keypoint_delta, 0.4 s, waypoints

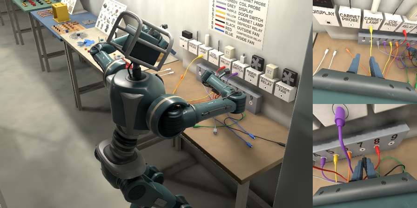R 360 924 1585, 61 69 38, 53 -1 -85, 12. L 65 771 1830, 67 70 25, 35 0 -94, 29. Base. Camera 1021, -2 53 85, 100 4 0

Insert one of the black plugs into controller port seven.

R518531517507499489495499510 L500500500 B500500500
